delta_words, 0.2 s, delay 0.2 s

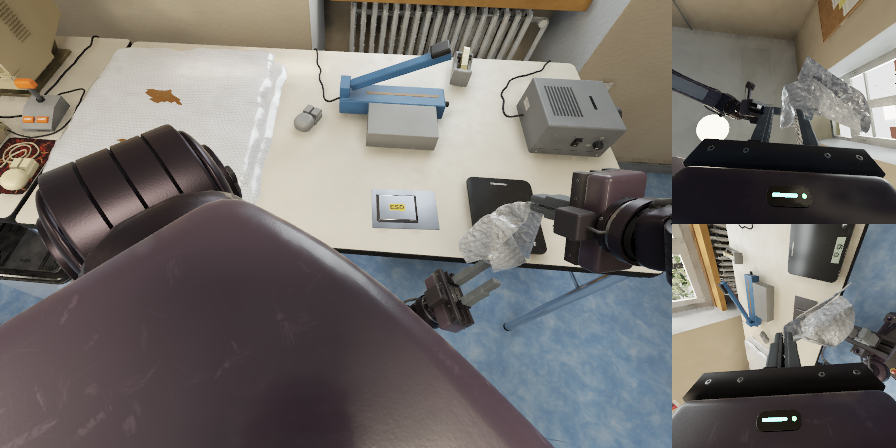R 296 389 255, -10 70 70, 10 71 -70, 2. L 270 549 207, 54 -80 25, -9 24 97, 30. Camera 1456, 0 87 49, 100 0 0

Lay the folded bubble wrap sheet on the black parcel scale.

R right 0 tipaway 0 close 2 L right 9 up 16 away 3
